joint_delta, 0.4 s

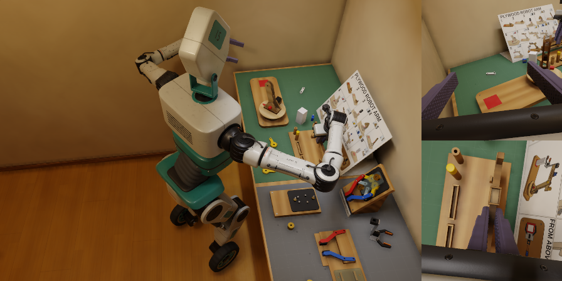R joints 82 68 -85 101 -86 70 -23, 498 -301 82, 20 28 -94, 82 -57 0, 11. L joints 16 72 -13 92 -34 52 -77, 539 313 227, 55 -82 -18, -83 -56 0, 128. Torso joints 311. Base. Camera -522 -830 1407, 37 51 -77, 77 -64 -5

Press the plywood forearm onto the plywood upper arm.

R504499501500502505501489 B500500500
